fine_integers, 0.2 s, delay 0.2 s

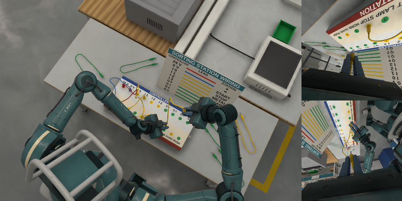R 447 -200 472, -2 56 -83, -100 -3 0, 10. L 419 -141 167, 47 -46 -75, 70 72 0, 11. Base. Camera 145 -197 1511, 25 13 -96, 48 -87 1
44652,-19976,47154,-19144,18645,5834,1035,41914,-14144,16660,9198,22730,-3498,1064,0,0,0

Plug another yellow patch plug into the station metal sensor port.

47046,-19388,39678,-19123,18466,5988,0,40153,-11936,18870,8507,23387,-3073,0,0,-2,0
